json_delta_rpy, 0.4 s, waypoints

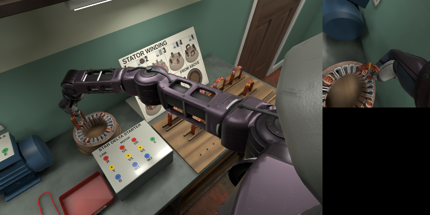R 697 -185 124, -8 -11 -99, 97 21 -10, 0, tips 13 29 104, 14 45 105, 5 37 58, -8 35 51, -18 34 46. Base. Camera 159 65 674, 34 -58 -74, -88 -47 -4

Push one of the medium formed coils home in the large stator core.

{"arm": {"position": {"x": -0.3, "y": -0.7, "z": -3.5}, "rotation": {"roll": 0.5, "pitch": -0.1, "yaw": 0.0}, "thumb": {"thumb_x": 0.5, "thumb_y": 4.8, "thumb_z": -1.2}, "index": {"index_x": 0.6, "index_y": -3.4, "index_z": -1.2}, "middle": {"middle_x": 0.0, "middle_y": 0.0, "middle_z": 0.3}, "ring": {"ring_x": -0.1, "ring_y": -0.9, "ring_z": 0.7}, "little": {"little_x": 0.2, "little_y": 0.0, "little_z": 0.0}}, "base": {"forward": 0.3, "left": 0.6, "turn_left": 0.0}}
